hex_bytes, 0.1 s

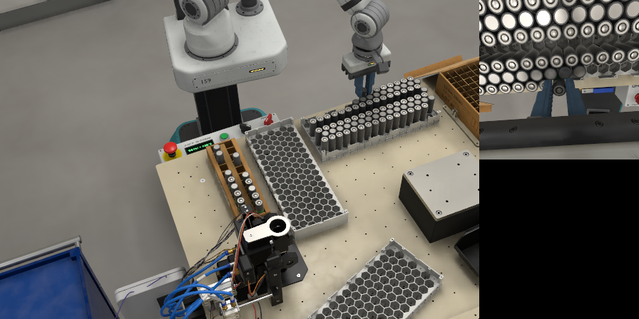R 222 1059 1119, 0 100 0, -94 0 -34, 17. Camera 1144, -7 76 65, 100 9 0

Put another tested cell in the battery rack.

8027FF7E7800800800E5D
